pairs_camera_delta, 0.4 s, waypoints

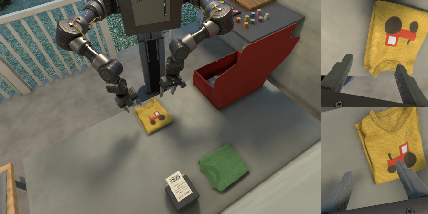R -148 -3 1036, 26 45 85, 84 -54 3, 67. L 38 -78 1079, -17 65 74, -86 27 -43, 67. Base. Camera 1777, -5 -57 -82

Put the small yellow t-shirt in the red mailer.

R: position x=+1 y=+48 z=+35 rotation rx=-0.4 ry=-0.1 rz=+0.1 grip=-6 | L: position x=-13 y=+45 z=+38 grip=-4 | base forward=+0 left=+0 turn_left=+0.0
